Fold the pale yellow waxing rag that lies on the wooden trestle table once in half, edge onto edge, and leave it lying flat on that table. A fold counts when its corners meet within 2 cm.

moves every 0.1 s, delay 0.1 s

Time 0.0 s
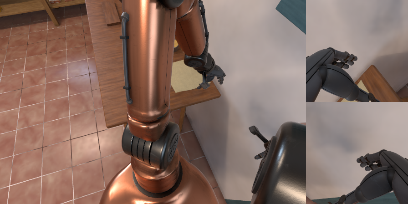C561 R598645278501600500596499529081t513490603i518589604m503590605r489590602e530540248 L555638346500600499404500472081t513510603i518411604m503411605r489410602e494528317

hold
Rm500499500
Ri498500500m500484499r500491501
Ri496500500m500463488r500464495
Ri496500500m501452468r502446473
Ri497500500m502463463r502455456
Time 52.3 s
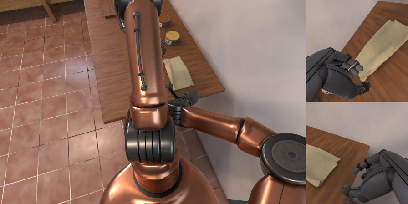C561 R532655345484578561596499527018t513518604i513561605m506536563r492534555e563587262 L501648396500600501404500473024t513478604i517442605m503440605r490440602e487548340

Li500499500
hold
Rt500505500i500496500 Lt500506501i500495500m500494500r500494500
R499500503 L503501502500502500500t500518500i500483500m500483500r500484500
R498501505t500505500i500496500 L507503504501505500500t500528499i500475500m500476501r500476501
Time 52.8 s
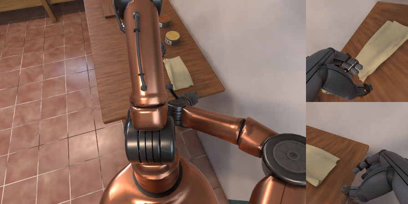C561 R532655345484578561596499527015t513520604i513559605m506536563r492534555e563587261 L501648395500600500404500473033t513483605i517437605m503437606r490437602e487547339

R497502509 L512506506501508500500t500524498m500478500r500478500e500509507
R497503511t501513496i501487496m500500498r500500499 L515508508501509500500i500489499m500485499r500485499
R496503512t500504499i500495499m500500499r500499500 L516509509502510500500i500495499r500492499
R496503512t501513496i502487496m500500498r500500498 L517508509502511500500i500497499
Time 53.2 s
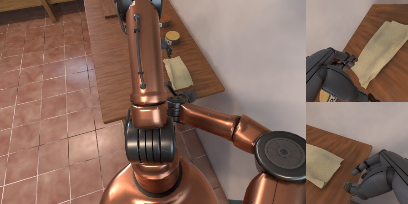C561 R531656349484578561596499527003t513528603i513551604m506536562r492534555e561588263 L506651398500600502401501485081t513509603i518414605m503413606r489412603e488551342

R496503512t500499501i500502501m500500501r500500501 L517508509502511500500t500501500
R495503512t501507498i501494498m500500498r500501498 L517508508502510499500
R495502512t499491503i498509503m500500501r500500501 L517508508502510499500
R496502512r500500501 L516508509502511500500
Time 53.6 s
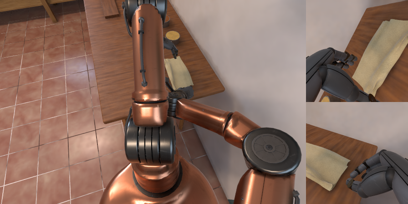C561 R529658354484578561596499527000t514533602i514546603m506536561r492534554e556590266 L514654402502600505400502501081t513511603i518411604m503411605r489409602e491557347

R496503512 L516508509502511500500
R496503512 L516509508502510500500
R495503511i500501500 L517509509502510500500
R496503511 L517508509502511500500
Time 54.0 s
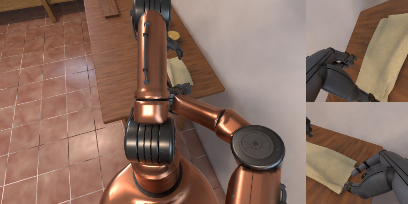C561 R527659360484578561596499527008t512525605i513554605m506536562r492534555e552593268 L521658406503600507401502517081t513511603i518411604m503411605r489409602e494564351

R496502511 L515507508502510500500
R496502510 L513507507501509500500
R497502508 L511505505501506500500
R499502505 L507505503501504500500
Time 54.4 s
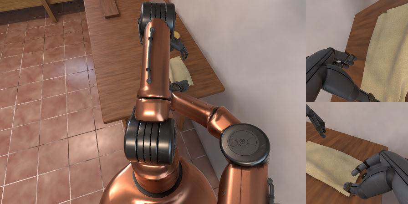C561 R525660364484578561596499527009t512524605i513554605m506536562r492534555e547595270 L528662410504600508405501531081t513511603i518411604m503411605r489409602e499573354

R499511502 L503513502
R499521500 L501521501
R500520500e498515500 L500520500
R500513500e499512500 L499514500
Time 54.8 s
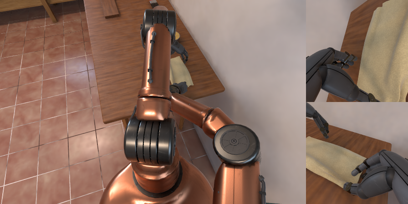C561 R525667365484578561596499527009t512524605i513554605m506536562r492534555e545599271 L529668410504600509406501534081t513511603i518411604m503411605r489409602e500579355

R500507499 L499510499
R500504499 L500508499
R500500500 L500504500
hold
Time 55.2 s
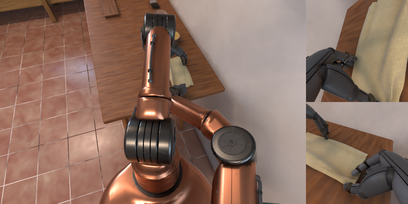C561 R525669366484578561596499527009t512524605i513554605m506536562r492534555e545602271 L529672410504599509406501534081t513511603i518411604m503411605r489409602e500582356

Li500499500
Lm500499500
Rt500506500i500495500
R500501500
Rt500506500
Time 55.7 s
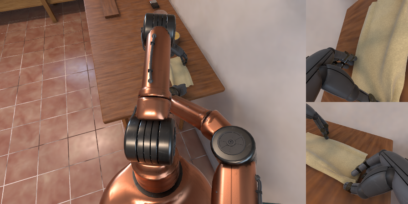C561 R525669366484578561596499527005t512526605i513553605m506536562r492534555e544602272 L529672411504599509406501534081t512511603i518411604m503411605r489409602e500582357

R500501500t500506500i501495500 Lt500499501
Rt500505500i501495500
Rt500505500i501495500
Rt500506500i500495500 Lt501498501
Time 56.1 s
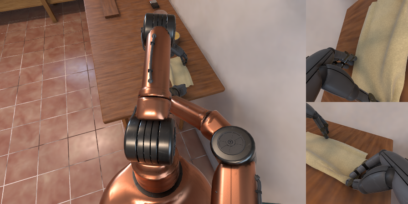C561 R525670366484578561596499527000t513533605i514547606m506536562r492534555e544602272 L529672411504599509406501534081t512511603i518411604m503410605r489409602e500582357

Rt500506499i500494499
Rt500508499
Rt500507499
Rt502518493i503483493m500500499r500500499 Lm500500499
